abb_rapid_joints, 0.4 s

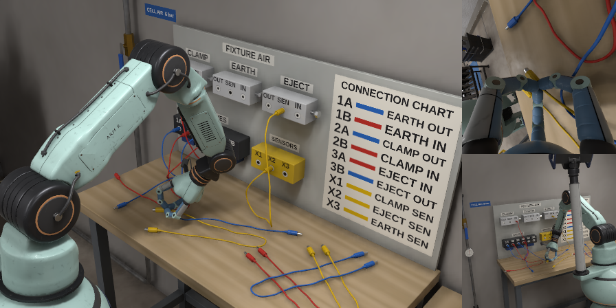R joints -2 45 100 -140 -58 -152, 403 152 39, -35 53 -77, 42 -65 -64, 2, tips 0 -9 130, 9 2 133, -8 2 133. Torso joints 280. Base. Camera -397 -860 880, 64 61 -46, 69 -72 0
MoveAbsJ [-2.0,45.2,99.8,-140.1,-57.6,-151.7], vmax, fine, tool0;
g_MoveTo 1.6;
Set_thumb [0.0,-8.6,129.7];
Set_index [8.8,2.2,132.6];
Set_middle [-8.4,2.4,132.5];
Set_torso [280.0];
Set_base [0.0,0.0,0.0];

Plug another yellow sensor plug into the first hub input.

MoveAbsJ [-0.6,41.4,103.8,-136.9,-56.9,-152.2], vmax, fine, tool0;
g_MoveTo 0.0;
Set_thumb [0.0,-5.9,128.4];
Set_index [-1.6,-0.7,125.6];
Set_middle [2.1,-1.6,125.2];
Set_base [0.1,0.0,0.0];
